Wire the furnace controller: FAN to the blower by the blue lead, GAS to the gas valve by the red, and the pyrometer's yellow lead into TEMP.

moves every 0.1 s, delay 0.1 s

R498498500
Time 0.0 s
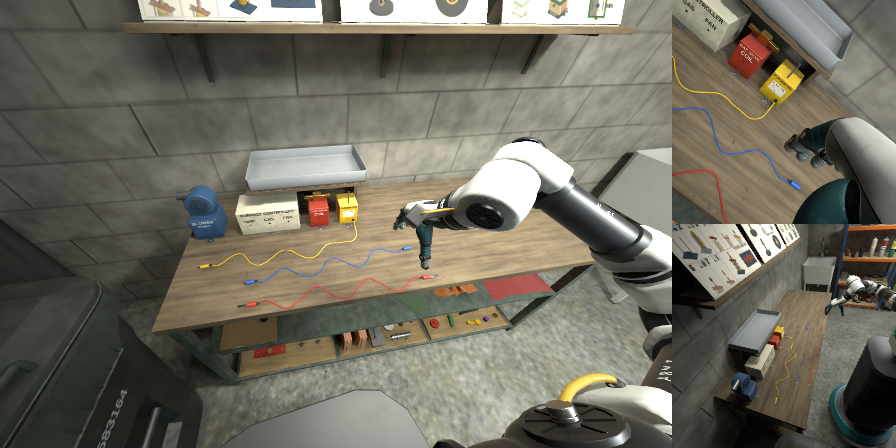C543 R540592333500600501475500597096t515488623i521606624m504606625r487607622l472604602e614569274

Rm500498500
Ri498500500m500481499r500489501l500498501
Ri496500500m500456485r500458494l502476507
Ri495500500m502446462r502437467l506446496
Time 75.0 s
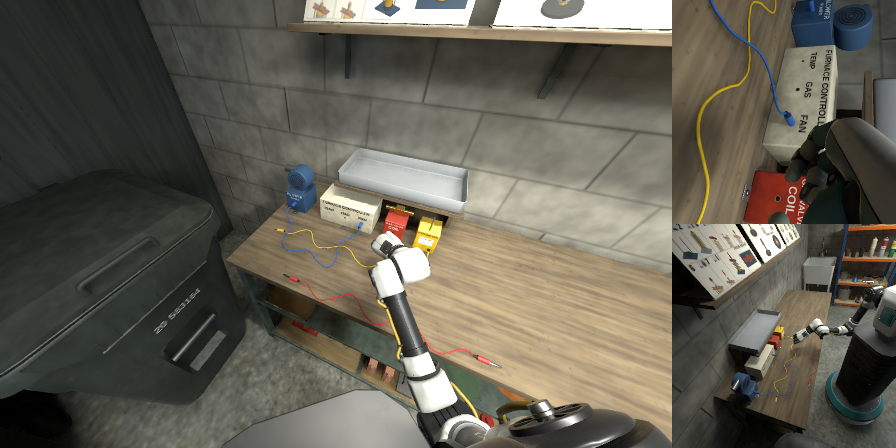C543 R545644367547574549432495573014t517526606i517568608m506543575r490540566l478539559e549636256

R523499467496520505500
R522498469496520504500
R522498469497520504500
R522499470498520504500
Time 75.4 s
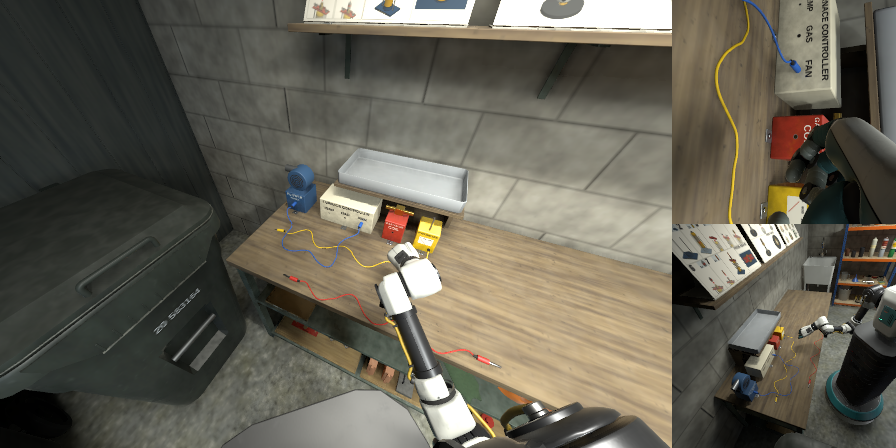C543 R555644353553579531455495589014t517526606i517568608m506543575r490540566l478539559e554637247

R522500470498520503500
R522501470499520502500
R522502470499520501500
R523502470500521501500
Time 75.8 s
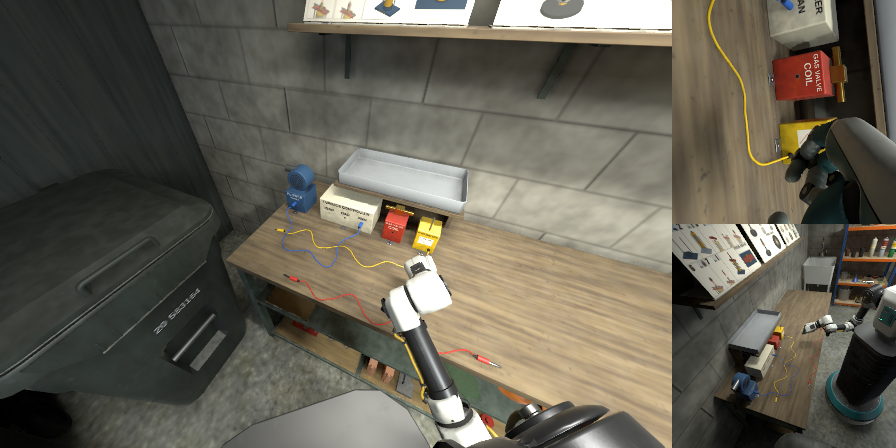C543 R565645340555582514483495598014t517526606i517568608m506543575r490540566l478539559e560636240

R523502470500520500500
R524503468501520498500
R524503467501520497500
R525505466501520496500
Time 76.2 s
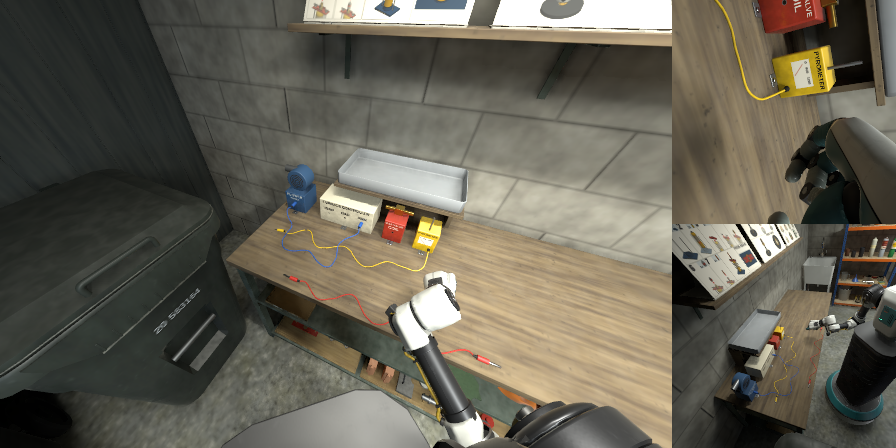C543 R575646327557582499511493599014t517526606i517568608m506543575r490540566l478539559e566633232

R526507465500520495500
R527510463499519493500
R529511461498517491500
R528512462494510489500
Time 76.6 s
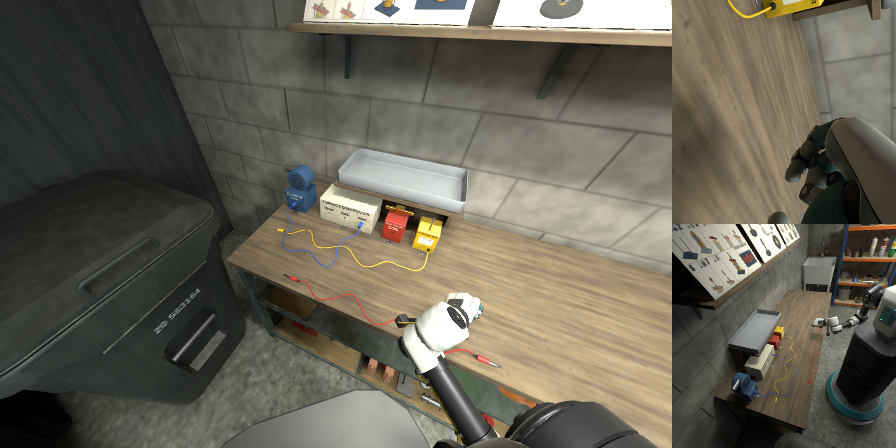C543 R587650311560578483538491592014t517526606i517568608m506543575r490540566l478539559e572629223

R525513466490504489500
R520513472489501492500
R514512479491501494500
R507508489
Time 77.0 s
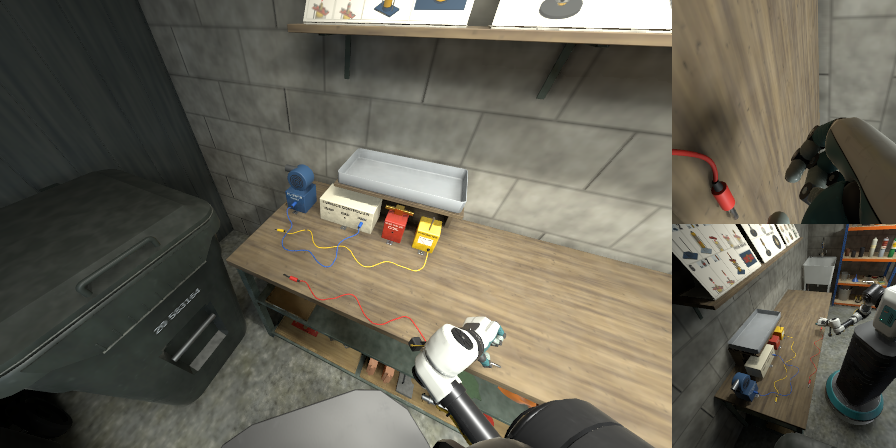C543 R597655298568567470542497590014t517526606i517568608m506543575r490540566l478539559e580623215

R501503497498500499500
hold
hold
hold
hold
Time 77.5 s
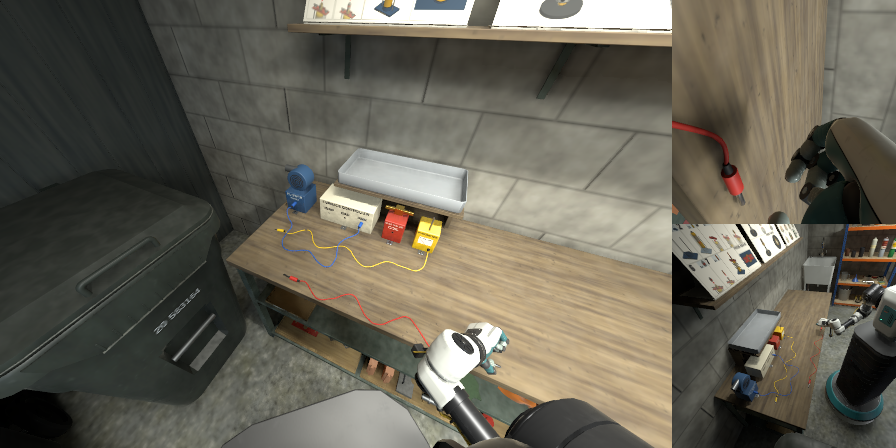C543 R598657296569564468543499590014t517526606i517568608m506543575r490540566l478539559e581621213

R498499502
hold
hold
hold
R499510501499501499500
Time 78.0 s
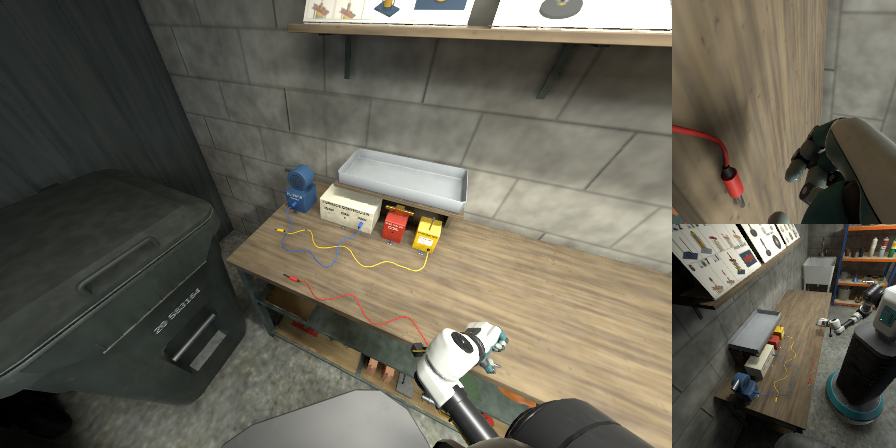C543 R598657296569564468543499590014t517526606i517568608m506543575r490540566l478539559e580622214

R498520502
R498524502
R498522502500500499500
R499516501
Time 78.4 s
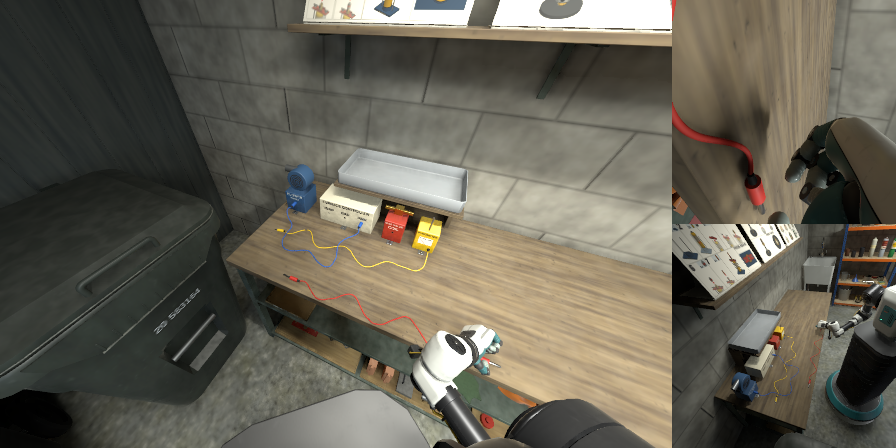C543 R598664296570564466544500590014t517526606i517568608m506543575r490540566l478539559e575624214

R499510501
R499504501
hold
R499499500
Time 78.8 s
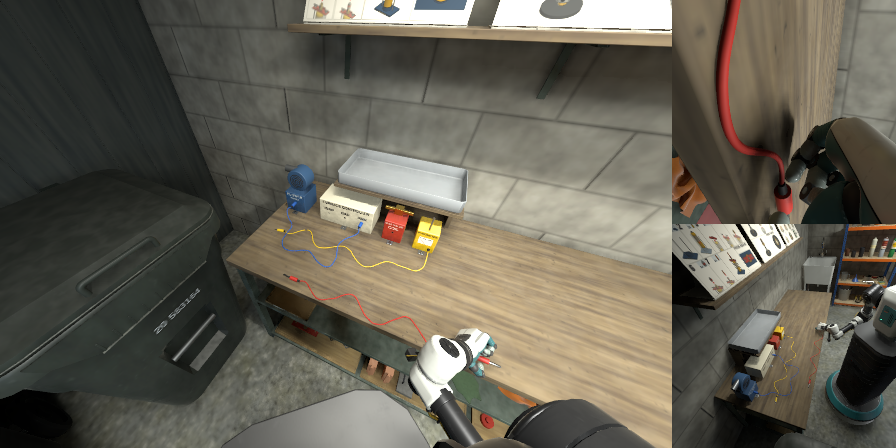C543 R598669297570563466544499590014t517526606i517568608m506543575r490540566l478539559e573626214

Rt500505500i500495500
hold
Ri500495500
Ri500495500
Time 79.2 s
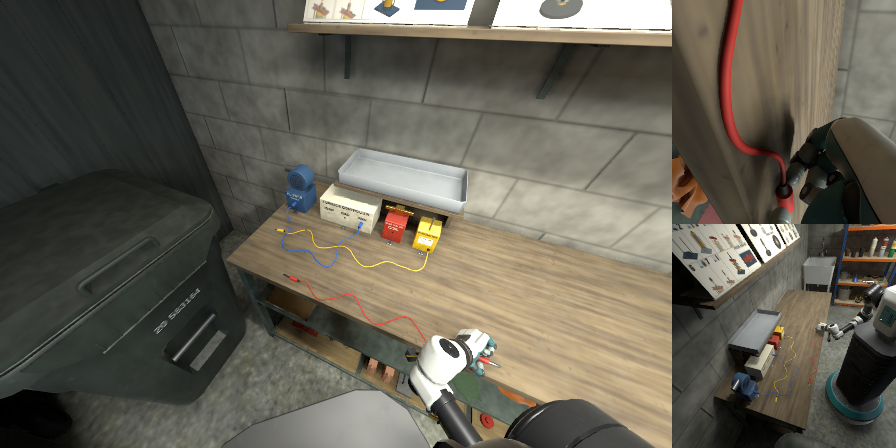C543 R598669297570563466544499590008t517530606i518564608m506543574r490540566l478539559e573626214

Rt500501500i501495500
Rt500502500i501495500
Rt500503500i501494500
Rt500503500i500494500
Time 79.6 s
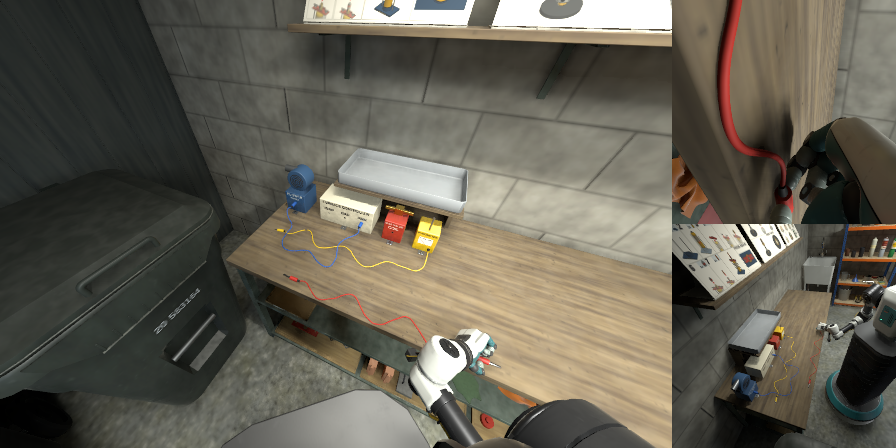C543 R598669297570563467544499590004t517532606i518559608m506543574r490540566l478539559e573626214

Rt500501499i500498498
Rt501505496i501495495m500500497r500501498l501501498
Rt502509495i502492494r500500497
Rt501504498i501495497m500500497r500500497l501501497
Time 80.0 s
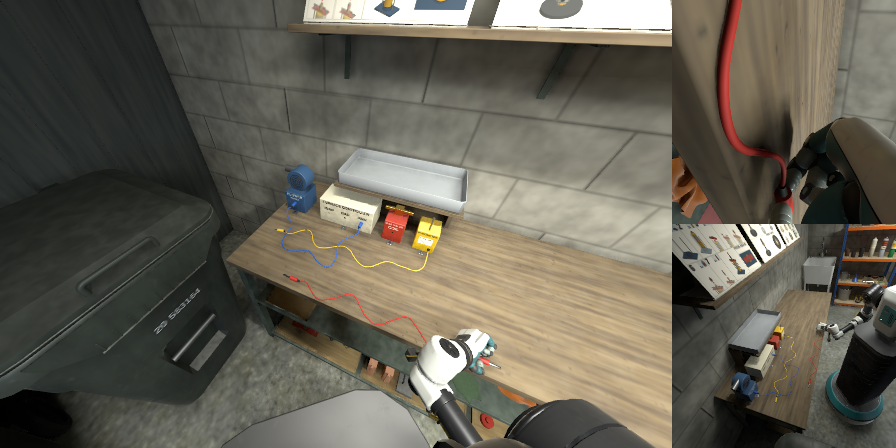C543 R598669297570563466544499590002t518533606i518558608m506543573r490541565l479539558e573626214

Rt500503499i501495498m500500497r500500497
Rm500500497r500500497l500500498
Rm500500497r500500497l500500498
Rm500500497r500500497l500500498
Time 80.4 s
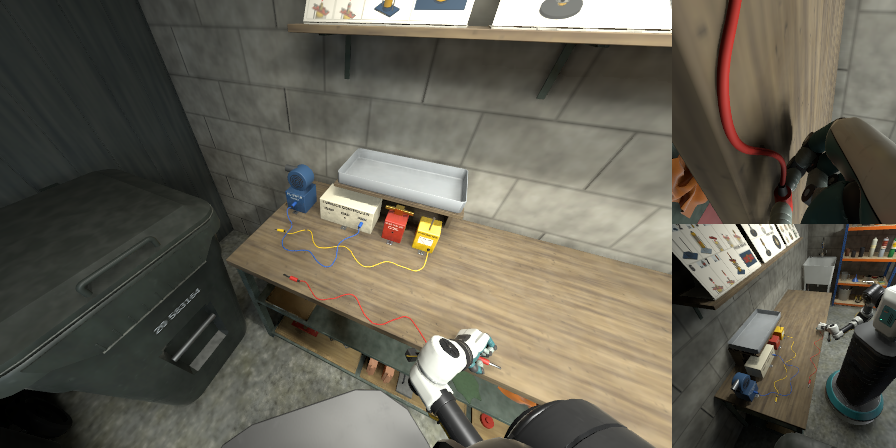C543 R598669297570563467544499590002t518533606i519558608m506543569r490540561l479540555e573626214

hold
Rt500503498m500500497r500501497l500501498
hold
Rm500500497l500501498
R499495501
R499489501m500501498r500501499l500501499
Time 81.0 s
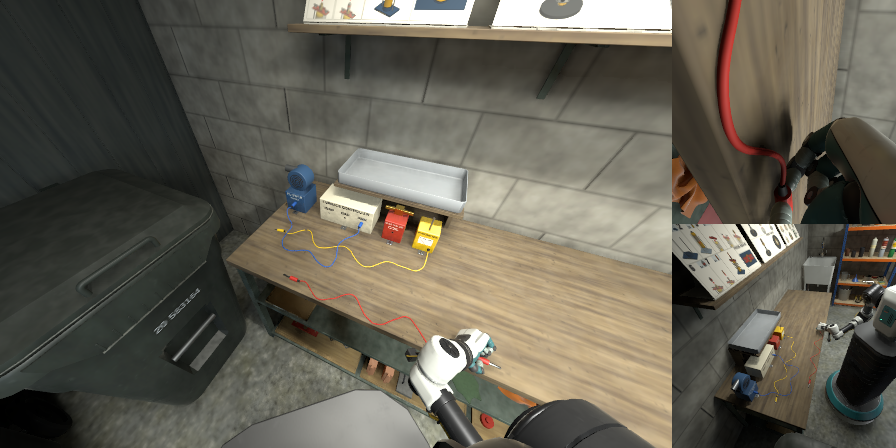C543 R598669297570563466544499590002t518533606i519558608m506543564r490541557l478541552e573626214

R496481504
R493474508
R487468517500498500500
R480467526500495500500
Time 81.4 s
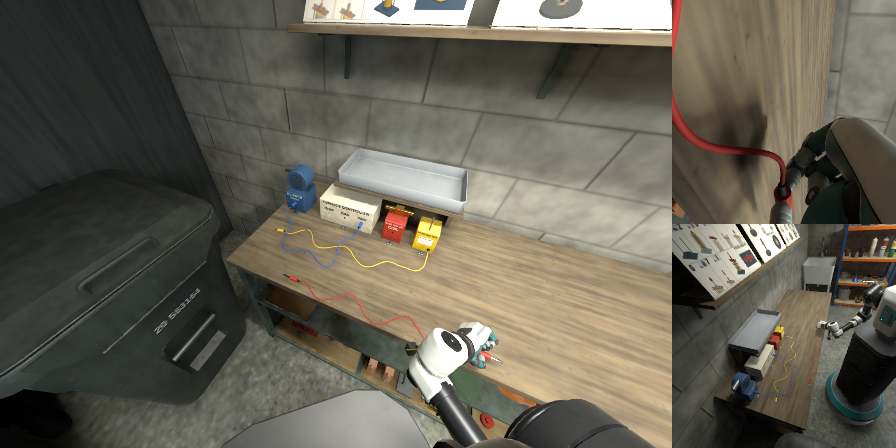C543 R596661299570563467543499590003t518534606i519558608m506544562r490542556l478542551e574626215

R474471532500490499500
R472476533500485499500
R473482533500481500500
R475487532500480500500t500504498i501494497r500501499
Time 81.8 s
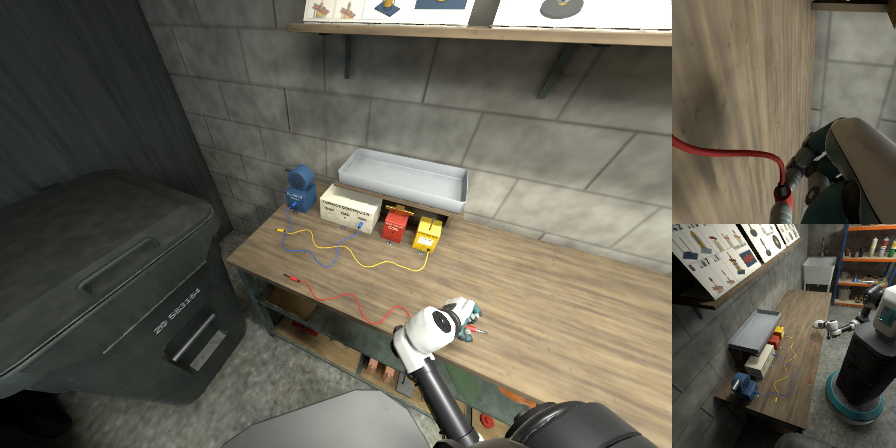C543 R586650312575563479528499596003t518534606i519558608m506544562r490542556l478542551e565632223

R477491531500480500500t500505497i501493496
R479494529500480500500t500506497i501492496
R480495527500479500500t500507496i501491495
R481496526500479500500t500508495i502490494
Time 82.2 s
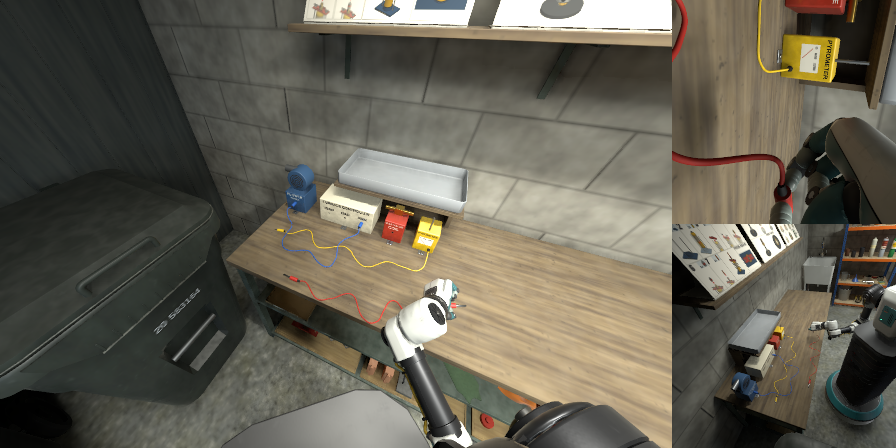C543 R577647326578563500500500600003t518534606i518558608m506544562r490543556l478542551e558635226

R481497526501479501500t500509495
R481498526501480501500
R482499526500480500500m500501500
R483501527500480500500
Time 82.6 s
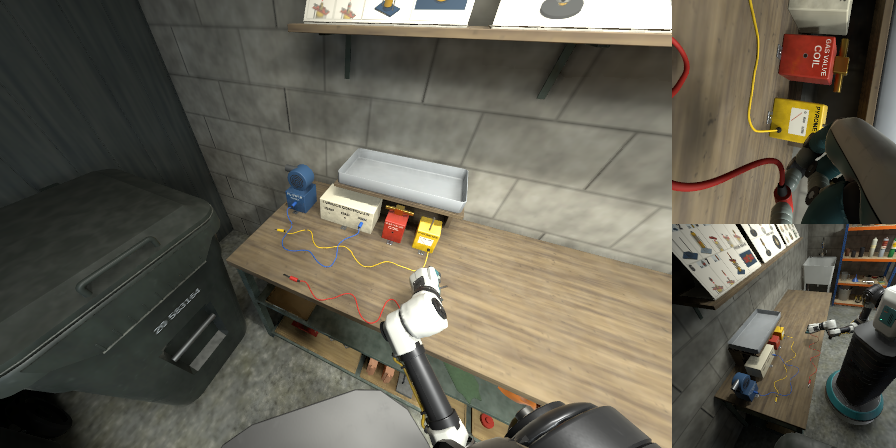C543 R570646337574563523471499596003t517534606i518558608m506544562r490543555l478542551e557635229

R484502527500479501500
R484502526500479501500
R484501527500480500500
R484502528500480500500
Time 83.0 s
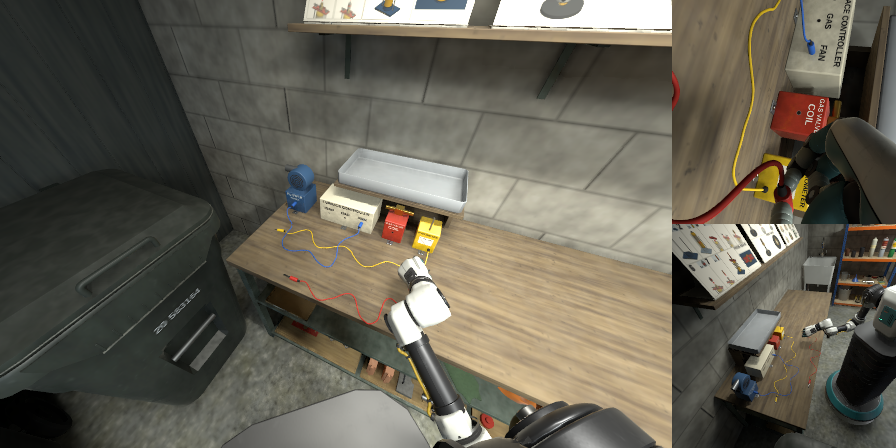C543 R563647349565563543444500583003t517534606i518558608m506545562r490543555l478542551e562635234

R484502530500479501500
R485503531500479501500
R485505534500480501500
R485507538500480501500
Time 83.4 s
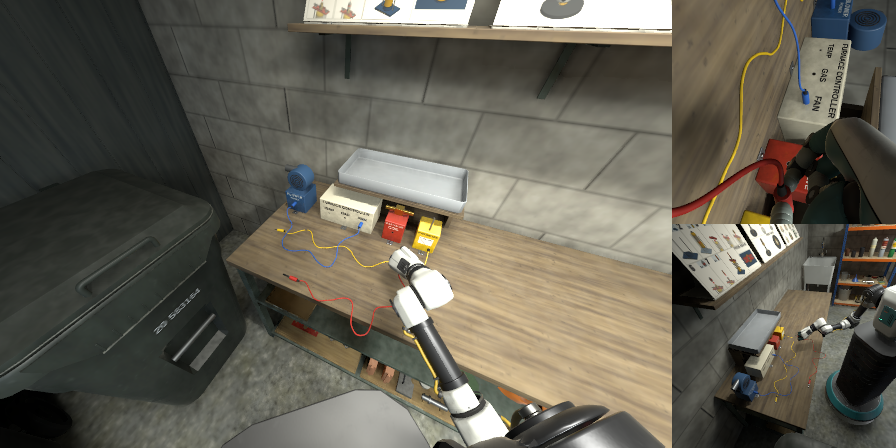C543 R556649362550563560423500564003t517534606i518558608m506545562r490543555l478542551e567633243

R485509542500481500500
R485512545500484500500
R488514543500489501500
R493514538500494501500
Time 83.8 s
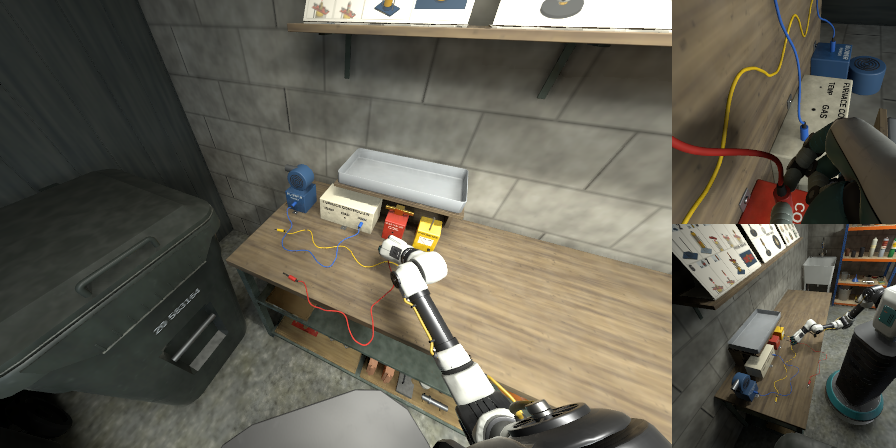C543 R550654380534563570410500543003t517534606i518558608m506545562r490543555l478542551e567632258

R499513529
R503510521
R503506512
R502502505t500507496i502491495
